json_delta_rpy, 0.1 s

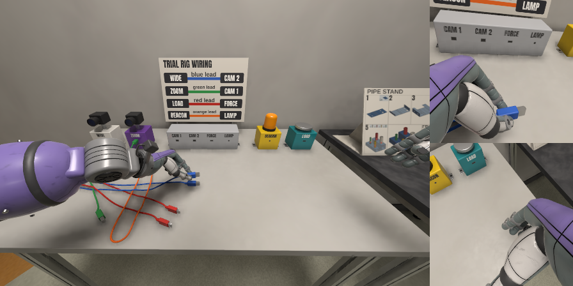R 419 -344 242, 5 66 -75, 61 -62 -50, 96, tips 15 -12 123, 21 106 124, 4 106 125, -13 107 122. L 534 87 71, 4 -64 -76, -99 -12 5, 2, tips 16 -35 124, 16 -58 125, 7 -45 64, -10 -42 57. Base. Camera 203 1 390, 85 1 -52, 1 -100 0

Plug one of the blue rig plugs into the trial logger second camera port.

{"left": {"position": {"x": 14.4, "y": -3.9, "z": 4.5}, "rotation": {"roll": -0.5, "pitch": 1.7, "yaw": 5.1}, "grip": 0.00, "ring": {"ring_x": 0.0, "ring_y": -1.0, "ring_z": -0.6}}}
